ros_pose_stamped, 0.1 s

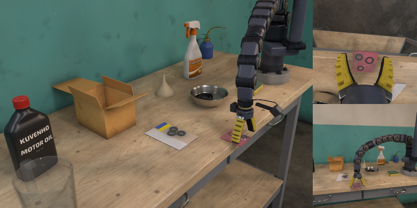R 267 507 26, -4 5 -100, 72 69 1, 69. Camera 542 1312 536, -1 -90 -44, -100 3 -4
pose: {position: {x: 0.2673, y: 0.5065, z: 0.0262}, orientation: {x: -0.391, y: -0.920, z: -0.014, w: 0.027}}
gripper: {position: 0.0685}

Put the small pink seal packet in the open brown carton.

pose: {position: {x: 0.2672, y: 0.5069, z: 0.0154}, orientation: {x: -0.392, y: -0.920, z: -0.016, w: 0.024}}
gripper: {position: 0.0674}
